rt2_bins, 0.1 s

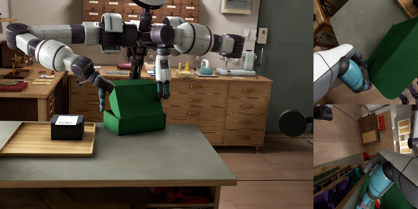R 521 -226 916, 61 21 -77, -32 95 1, 86, tips 14 -15 151, 30 91 155, 6 92 155. L 662 -51 1032, -55 14 -82, -83 -1 55, 41, tips 21 -27 153, 30 -88 154, 6 -89 155. Base. Camera 2173 -510 1361, -93 27 -24, 27 96 6

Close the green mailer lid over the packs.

0 130 139 126 129 126 128 71 128 128 128 128 128 128 128 128 128 128 128 128 128 128 128 168 128 128 128 128 128 128 128 128 128 128 128 128
